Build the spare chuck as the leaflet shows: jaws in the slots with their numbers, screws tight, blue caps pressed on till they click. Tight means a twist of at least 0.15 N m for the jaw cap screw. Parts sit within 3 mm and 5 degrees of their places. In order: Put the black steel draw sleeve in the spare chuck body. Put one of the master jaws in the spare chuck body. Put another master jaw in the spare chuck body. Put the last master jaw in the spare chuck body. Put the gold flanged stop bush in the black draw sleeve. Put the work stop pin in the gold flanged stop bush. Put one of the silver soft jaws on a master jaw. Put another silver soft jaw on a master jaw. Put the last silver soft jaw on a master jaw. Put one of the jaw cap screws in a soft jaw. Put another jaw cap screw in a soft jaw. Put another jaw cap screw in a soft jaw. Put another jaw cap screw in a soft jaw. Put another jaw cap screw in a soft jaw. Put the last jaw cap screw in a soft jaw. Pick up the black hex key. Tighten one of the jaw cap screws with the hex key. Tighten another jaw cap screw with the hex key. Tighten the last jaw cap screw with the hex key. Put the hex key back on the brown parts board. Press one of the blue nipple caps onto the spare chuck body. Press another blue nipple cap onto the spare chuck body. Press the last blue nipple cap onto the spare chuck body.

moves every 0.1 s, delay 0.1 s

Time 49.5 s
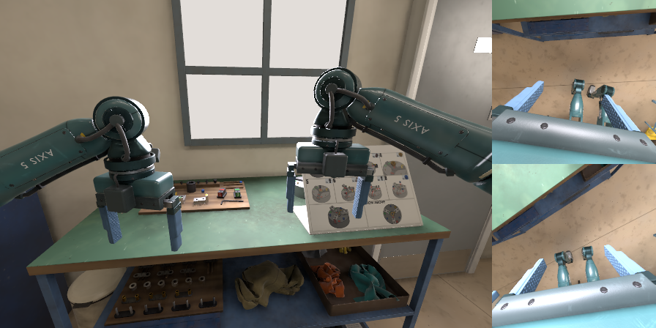C517 R539550333500600500599500483110e590528290 L457561324500600500599500484110e394539297 E509516

hold
R500498500 L500498500
R500492500e500492500 L500492500e500492500
R500484500e500484500 L500484500e500483500
R500478500e500479500 L500478500e500479500
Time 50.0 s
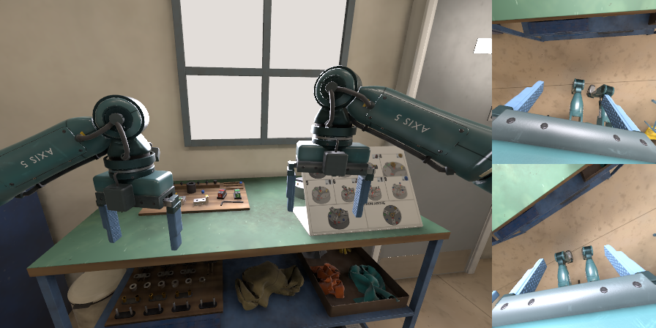C517 R539550333500600500599500483110e590528290 L457560324500600500599500484110e395539297 E509516

R500474500e498476500 L500474500e501477501
R500475500e499476500 L500475500e501477501
R500477500e500478500 L500477500e500478500
R500479500e500478500 L500479500e500478500
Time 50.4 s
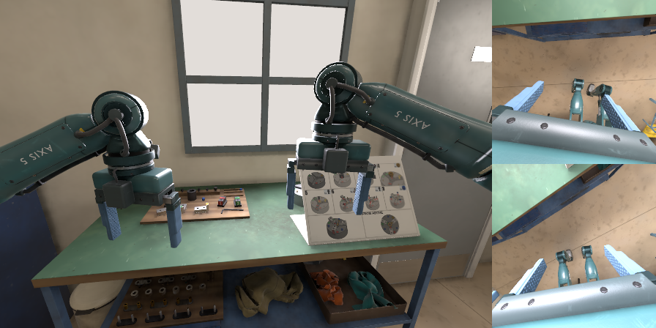C517 R539548333500600500599500483110e589527290 L457559324500600500599500484110e395538298 E509516

R500480500e500479500 L500479500e500479500
R500481500e500480500 L500481500e500480500
R500481500e500481500 L500481500e500481500
R500482500e501482500 L500483500e499482500
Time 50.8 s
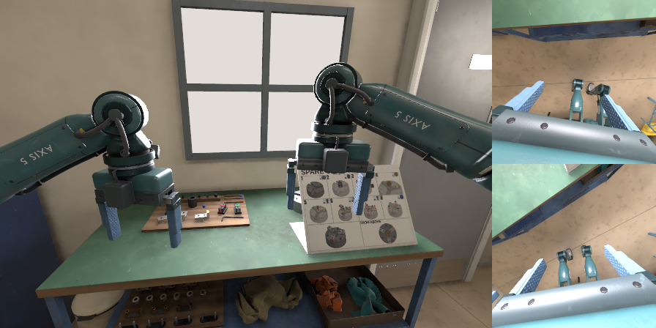C517 R539549333500600500599500483110e589527290 L457559324500600500599500484110e395538298 E509516

R500487500e502485500 L500488500e498484499
hold
L500499500
hold
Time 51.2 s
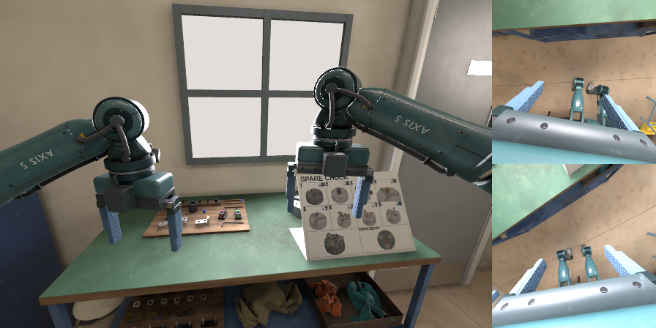C517 R539550333500600500599500483110e590528290 L457561324500600500599500484110e394539297 E509516

hold
hold
B501500498
B510498488
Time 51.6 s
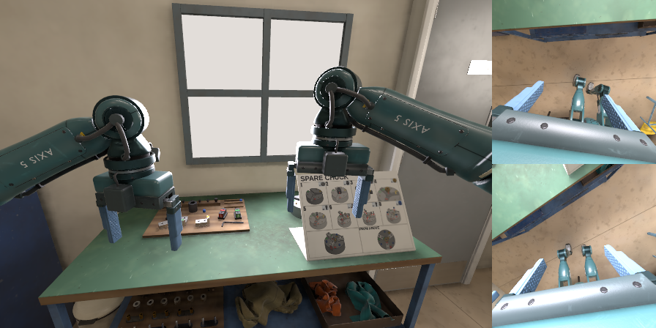C517 R539550333500600500599500483110e590528290 L457561324500600500599500484110e395539297 E509516

B525496472
B540493456
B548491447
B548490446
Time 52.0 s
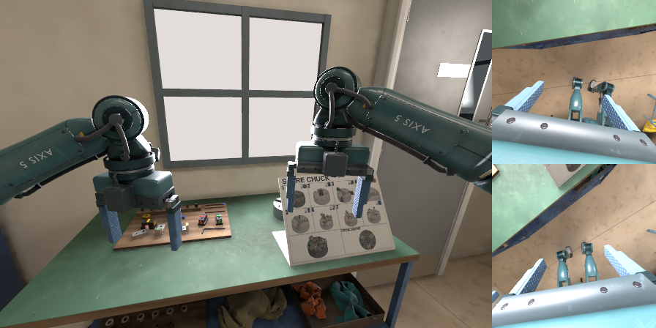C517 R539550333500600500599500483110e590528289 L457561324500600500599500484110e395539297 E510516

B542492453
B529495467
B512498485
hold
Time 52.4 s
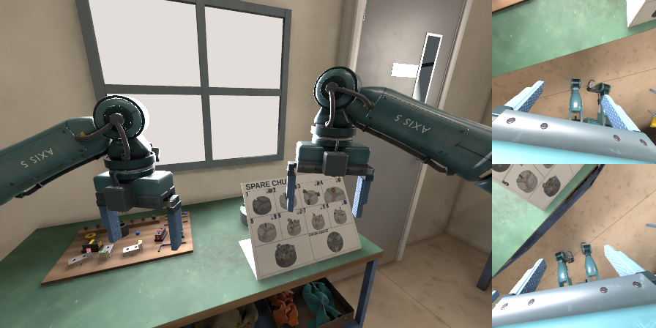C517 R539550333499600499599501483110e589528289 L457561324500600499599500484110e394539296 E509516

hold
hold
hold
hold
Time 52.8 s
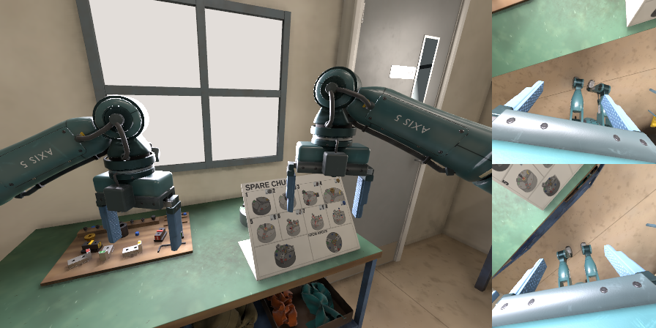C517 R539550333500600500599500483110e590528290 L457561324500600500599500484110e394539297 E509516

hold
hold
hold
L502503504497495502460
L503506508494488504460e510493507
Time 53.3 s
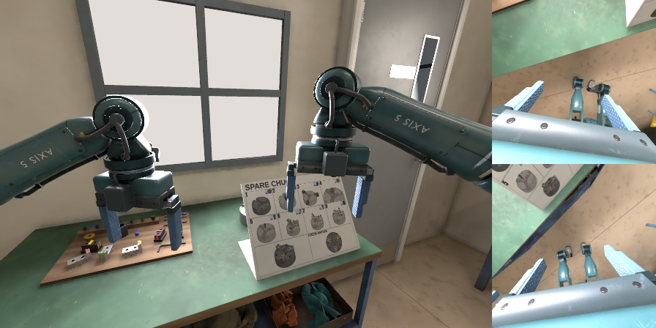C517 R539550333500600500599500483110e590528290 L457561325499600498599501487107e396539298 E509516

L506509512491482505460e514489509
L507510514489479506460e517490511
L508512515488477506460e518487510
L509512515487476505460e519482508
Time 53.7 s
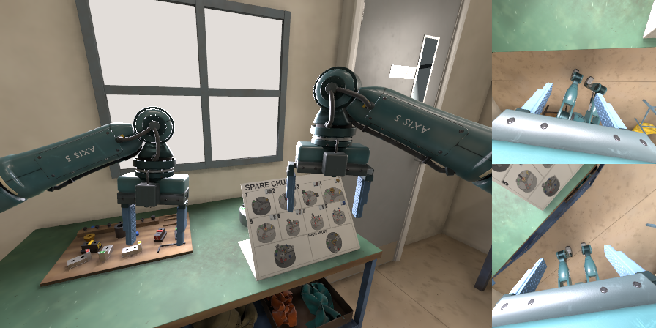C517 R539550333500600500599500483110e590528290 L460566331494598480598510517071e403534302 E509516

L510511515487477503460e519482507
L510511515487477501462e519483506
L511511516487476500500e520488507
L512510516487476499500e519499510
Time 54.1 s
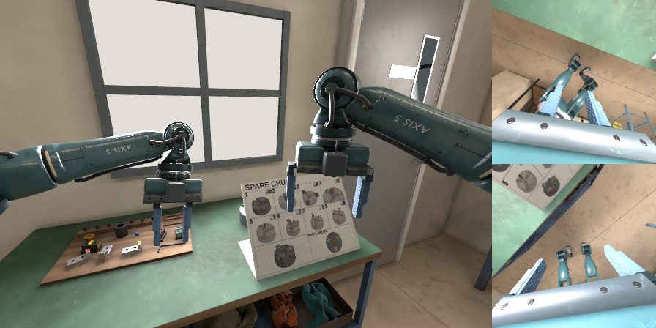C517 R539550333500600500599500483110e590528290 L465571337501591459585520548035e411527306 E509516

L512510516486477498500e517509512
L512511517486477497500
L513511517487477496500
L513510517488477495500
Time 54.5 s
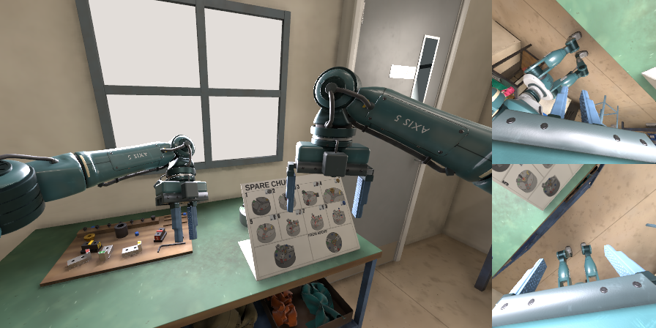C517 R539550333500600500599500483110e590528290 L470575345522580445565530570024e418532311 E509516

L513510518488477493500
L514510519489476492500
L514510520490476491500
L514510521490477490500
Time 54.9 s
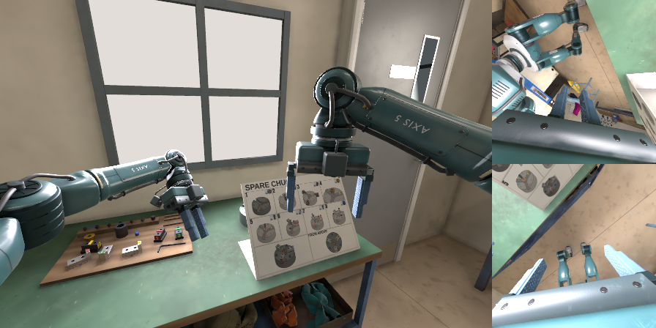C517 R539550333500600500599500483110e590528290 L476580353551566445541537583024e420541313 E509516

L513510521491477489500
L514509521492476489500
L513509522493476488500
L512509523494477487500
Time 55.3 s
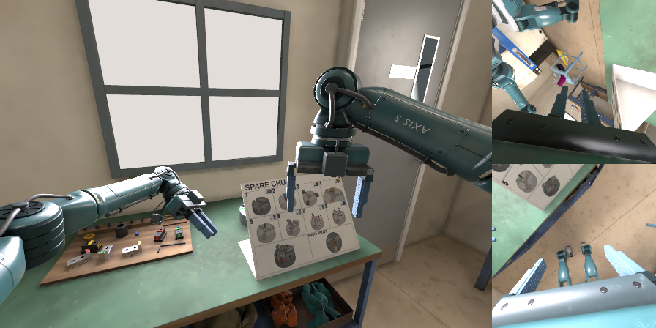C517 R539550333500600500599500483110e590528290 L483585364581546464514544588024e417550312 E509516

L512509524496477487500
L512509524497476487500
L511508524498476486500
L510508525499476485500
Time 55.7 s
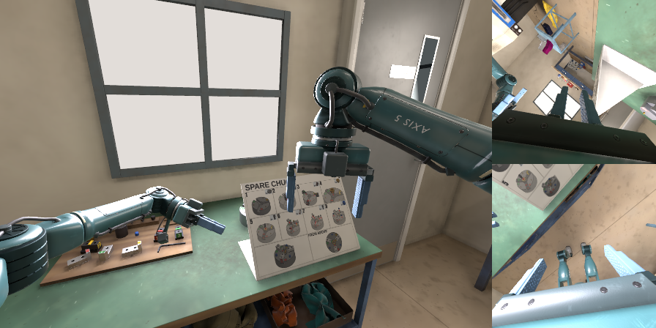C517 R539550333500600500599500483110e590528290 L487588373595529490494548588024e410558309 E509516

L510508525501476485500
L509508524502477486500
L506507519502482490500
L504505513502487493500
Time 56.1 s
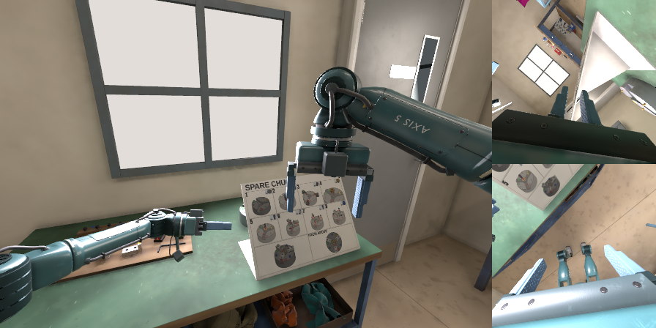C517 R539550333500600500599500483110e590528290 L491592383597511522476550583024e406568305 E509516

L502502507501492496500
L501500502501497498500
hold
L501500500
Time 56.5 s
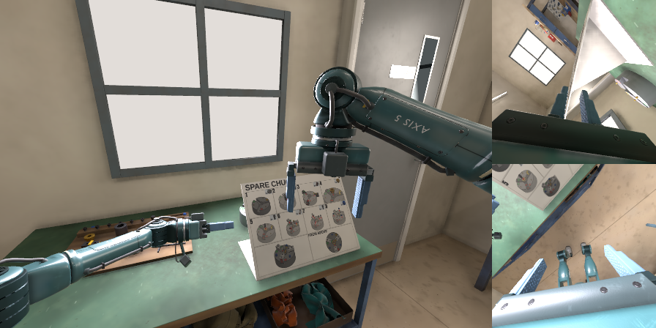C517 R539550333500600500599500483110e590528290 L491592385596506529472550582024e406571304 E509516

L501500500500500500500
L500500500
hold
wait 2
L506504499
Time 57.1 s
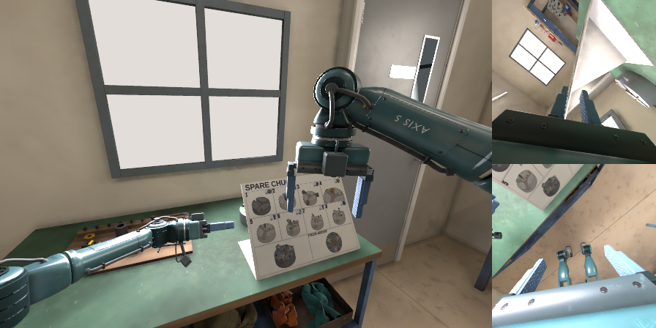C517 R539550333500600500599500483110e590528290 L492592385596506529472550582024e406571304 E509516

L514509499e507502503
L522513499
L527514500500499500500
L529510503
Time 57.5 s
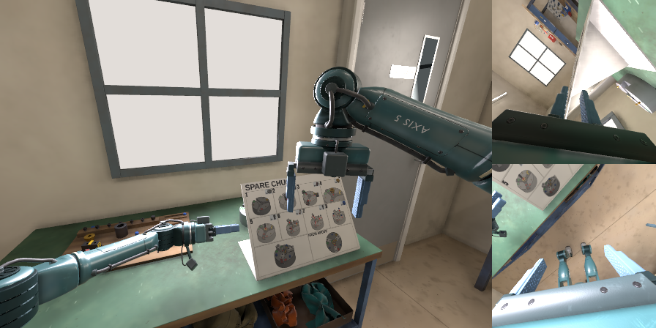C517 R539550333500600500599500483110e590528290 L499596385596506529472550582024e411574306 E509516

L527505507
L523502507
L518501505
L509500503
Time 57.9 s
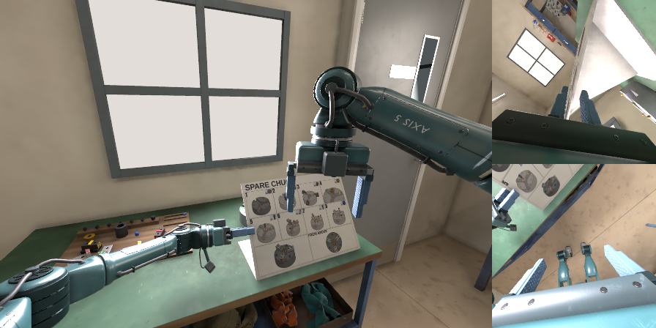C517 R539550333500600500599500483110e590528290 L510599387595506529472550582024e419576309 E509516

hold
hold
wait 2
L500500500500500500476
hold
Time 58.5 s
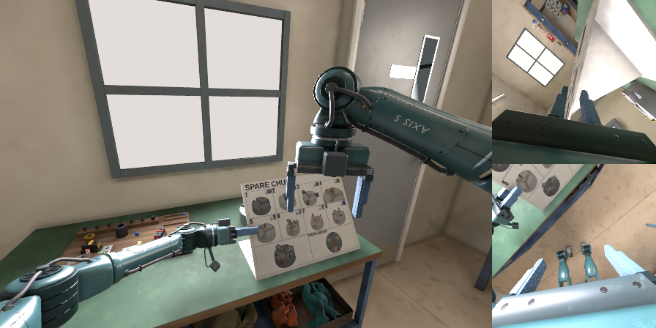C517 R539550333500600500599500483110e590528290 L511599388595506530471550582023e420576309 E509516

hold
hold
hold
L500501500
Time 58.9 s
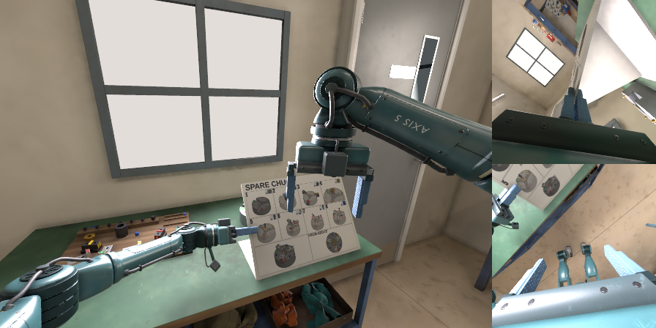C517 R539550333500600500599500483110e590528290 L511598388595506530471551581003e420575310 E509516

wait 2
L501501500
L507501499501499500500
L516501498501498500500
L525501496501497500500
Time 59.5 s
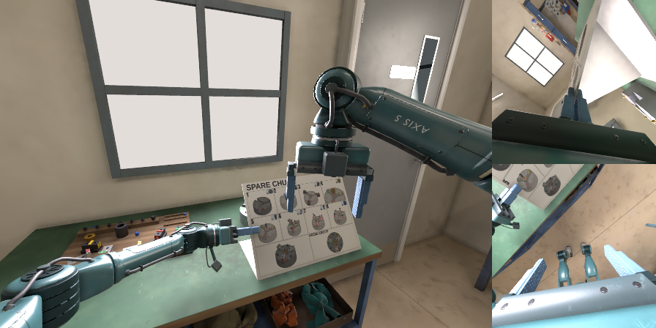C517 R539550333500600500599500483110e590528290 L514598388595506531470551581003e421576310 E509516

L531501495501497500500
L533501495501496500500
L533501495501496500500
L528501496501497500500
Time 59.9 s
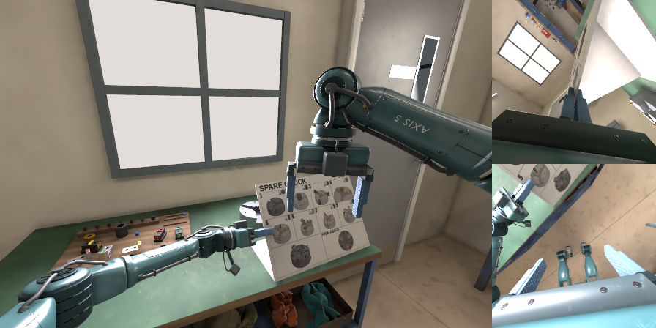C517 R539550333500600500599500483110e590528290 L527598386593507537465551579003e427579311 E509516

L521501497501498500500
L511501498
hold
hold
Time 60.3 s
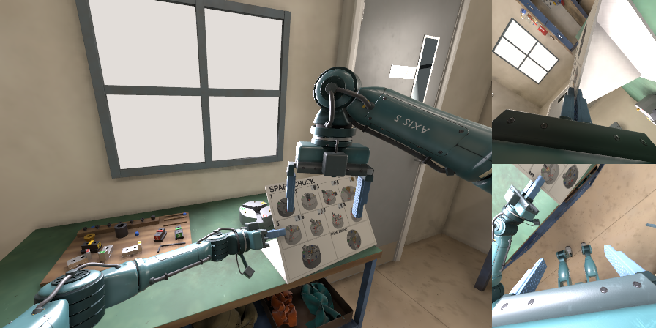C517 R539550333500600500599500483110e590528290 L533598385592506539463551578003e430580311 E509516

L501501500501500500517
hold
hold
hold
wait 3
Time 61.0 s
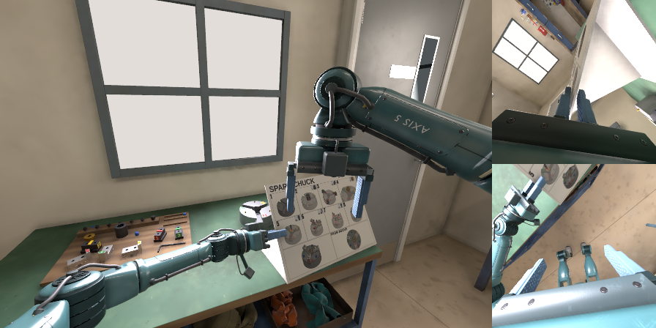C517 R539550333500600500599500483110e590528290 L533599385592506539463550578020e430580311 E509516

hold
L499500499
L493500496
L484498493
L471494488
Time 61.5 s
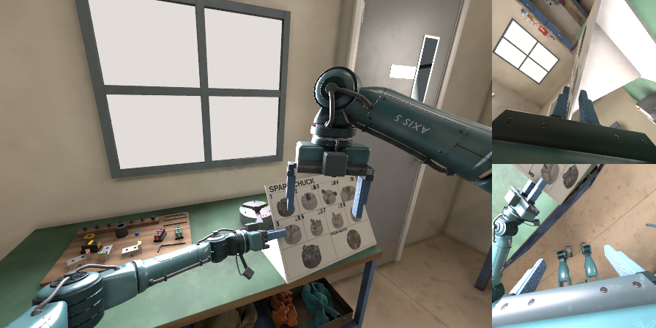C517 R539550333500600500599500483110e590528290 L530598384592506539463550578020e426580310 E509516

L462491484
L465488485e462487489
L475487489e473487492
L486491494
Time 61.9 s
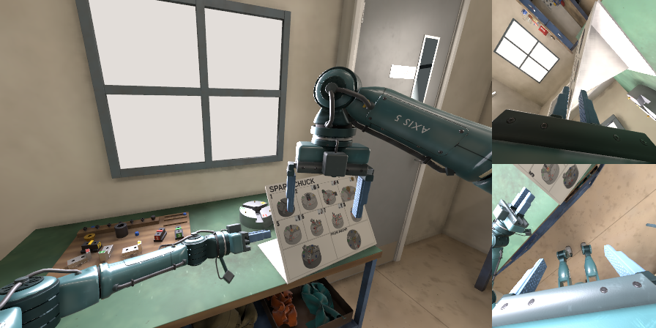C517 R539550333500600500599500483110e590528290 L516594378592506540463550578020e411576305 E509516

L493495497
hold
hold
hold
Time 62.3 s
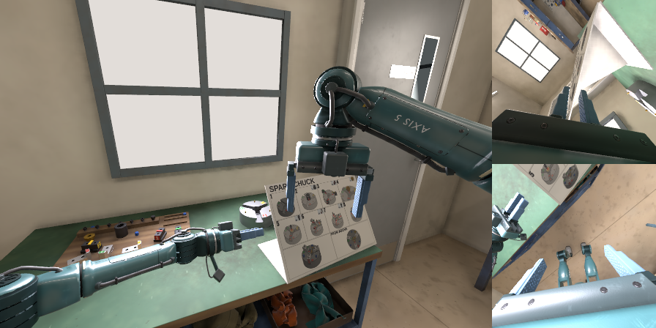C517 R539550333500600500599500483110e590528290 L513592377592506539463550578020e408575304 E509516

L497500503499499500500
L483501516497494500500
L457503537492483499500
L423504558486471497500
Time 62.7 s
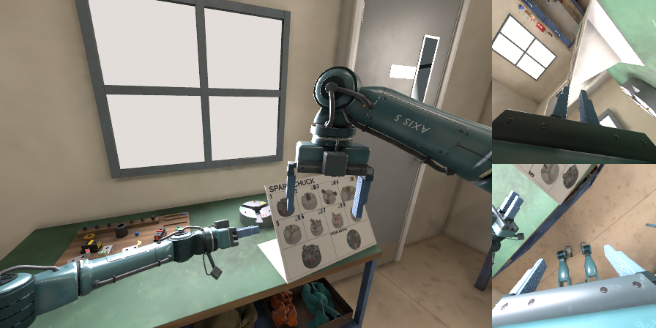C517 R539550333500600500599500483110e590528290 L504593385586508550454555570020e406574303 E509516

L385504571481461494500
L349502571479452490500
L318502556478444485500
L296499529480439481500e465483470
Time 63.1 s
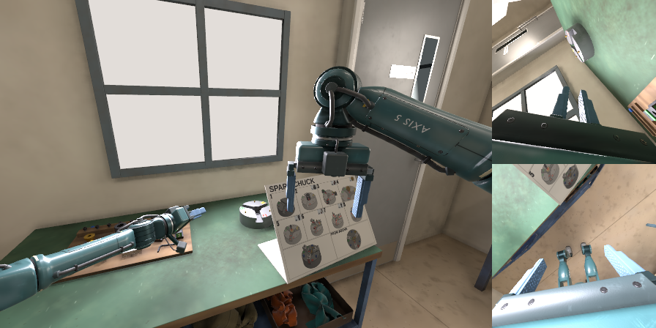C517 R539550333500600500599500483110e590528290 L441594413537522590436576508020e393567295 E509516

L289497496484438477500e466484465
L299497464488439475500e470484465
L322495441492443476500e475483466
L356496429495450478500
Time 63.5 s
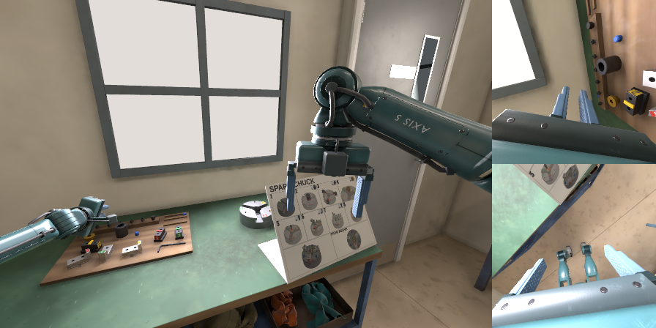C517 R539550333500600500599500483110e590528290 L355593401464540584488588453020e380559280 E509516

L392497431498459482500
L428498445499471487500
L461499466500483492500
L486500487500493497500
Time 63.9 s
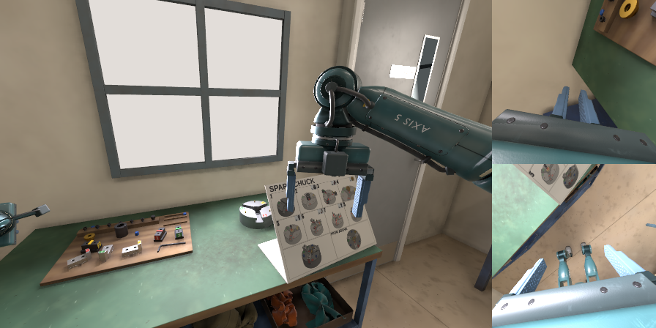C517 R539550333500600500599500483110e590528290 L321591377440552561528585455020e375556271 E509516

L498500498
hold
hold
L500500500
L493500494500497499500
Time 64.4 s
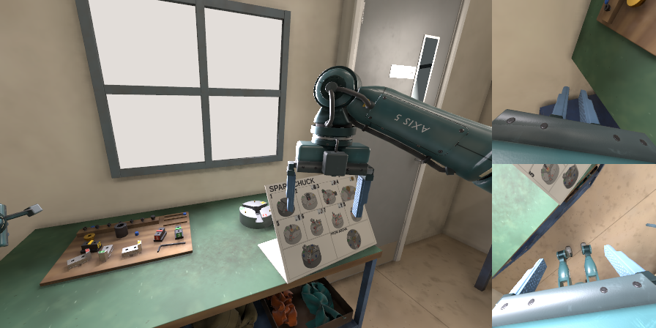C517 R539550333500600500599500483110e590528290 L320591376439552560529585456020e375556271 E509516

L477499476501489495500
L456497450502478489500
L440496422504468484500
L435497396506459479500
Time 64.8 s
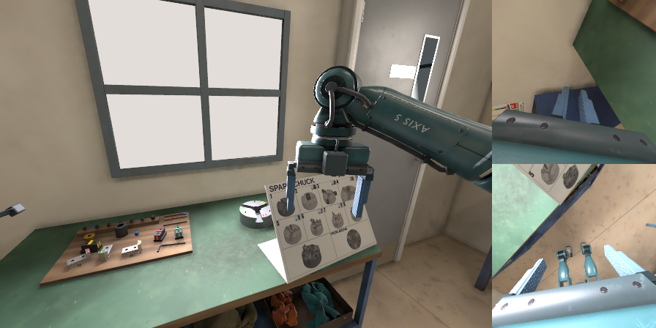C517 R539550333500600500599500483110e590528290 L306590361433558546548581467020e372553264 E509516

L441499375508452475500
L455502360510447472500e491487455
L474505354512444470500e495491452
L496508359513444470500e498494451
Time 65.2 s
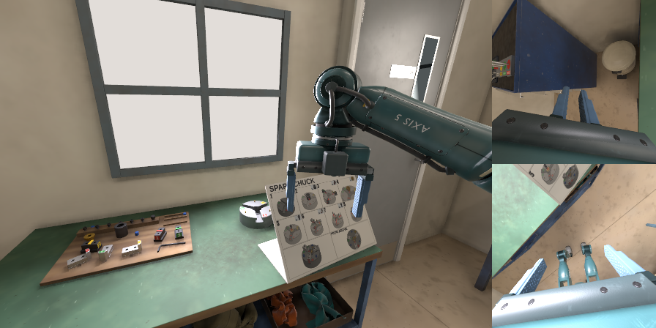C517 R539549333500600500599500483110e590527290 L284590305440580506578556527020e369547244 E509516

L515508372513448470500
L527507392513454472500
L532505414512461476500
L530503437510470480500
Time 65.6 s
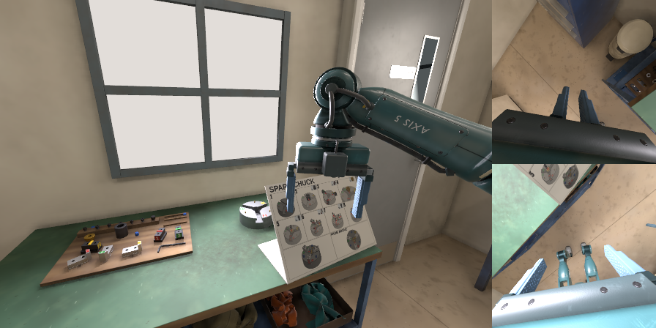C517 R539550333500600500599500483110e590528290 L291593253481598494549515586020e370547224 E509516

L523502458507479485500
L514501478503488491500
hold
hold
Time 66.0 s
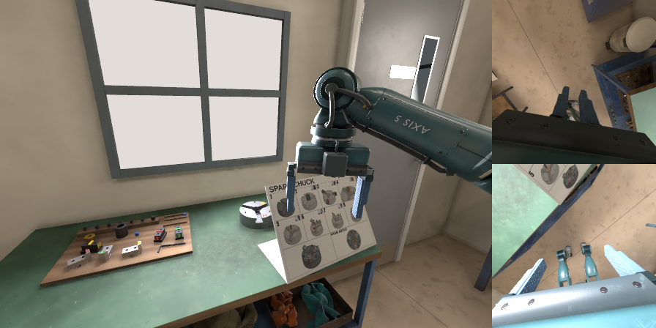C517 R539550333500600500599500483110e590528290 L299593237500600500525500597020e372548219 E509516

hold
L500500500 B502501497
B507502488
B515503475
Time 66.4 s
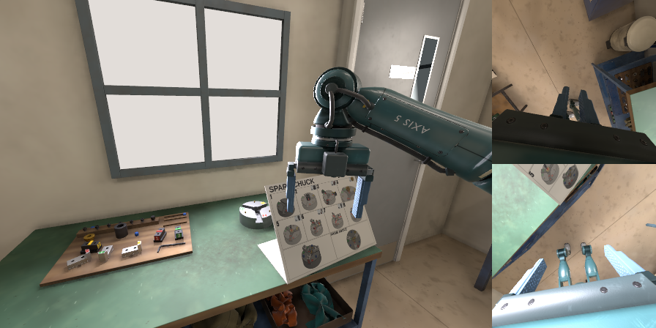C517 R539550334500600500599500483110e590528290 L299593237500600500525500597020e372548221 E510516

B523504463
L501500502500500500500 B529506452
B535507443
B540507436
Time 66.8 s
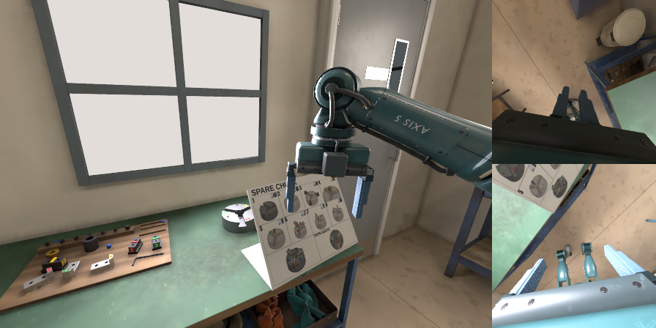C517 R539550333500600500599500483110e591528290 L299593237500600500525500597020e372548224 E510516

B543507430
B545508426
B547508424
B547508425
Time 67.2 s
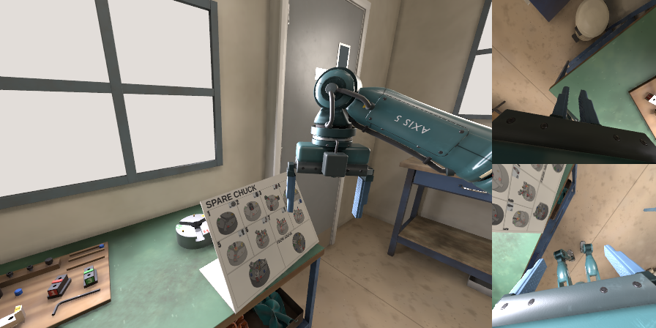C517 R539550333500600500599500483110e592528290 L299593237500600500525500597020e372548225 E509516

B544507428
B541507432
B538506438
B533506446
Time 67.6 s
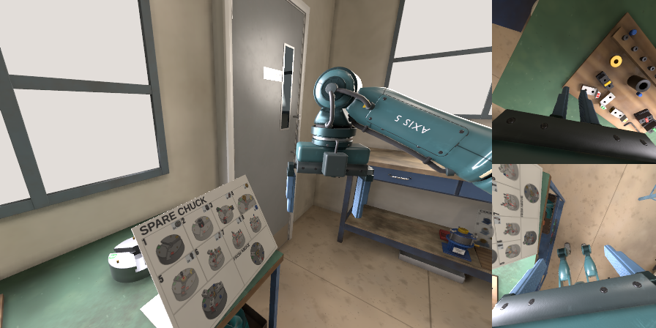C517 R539550333500600500599500483110e591528290 L299593237500600500525500597020e372548224 E509516

B527505456
B520504467
B512503479
B505502491
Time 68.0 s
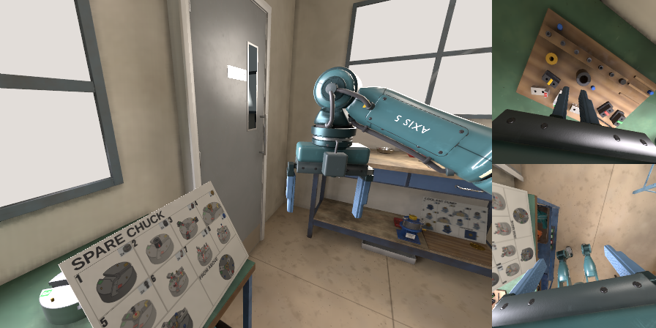C517 R539550333500600500599500483110e590528289 L299593237500600500525500597020e372548219 E509516

hold
hold
hold
hold
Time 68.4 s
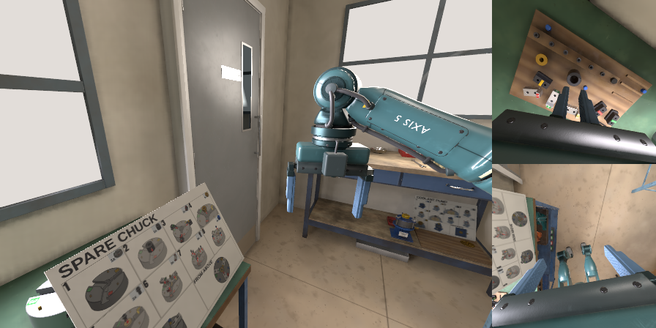C517 R539550333500600500599500483110e590528290 L299593237500600500525500597020e372548219 E509516

E501500
E513503
E538509
E570518
E602525
